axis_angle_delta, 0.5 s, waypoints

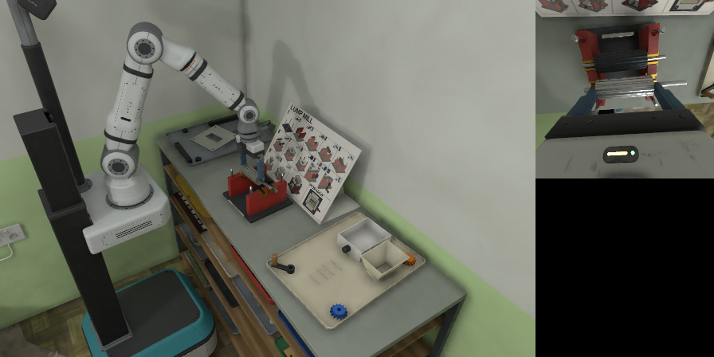R 453 -196 154, 1 -8 -100, 1 -100 8, 102. Base. Camera -183 -1237 1018, 45 66 -60, 83 -56 0

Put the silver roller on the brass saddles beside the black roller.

position: -0.1 0.3 -1.3; gripper: 9.2
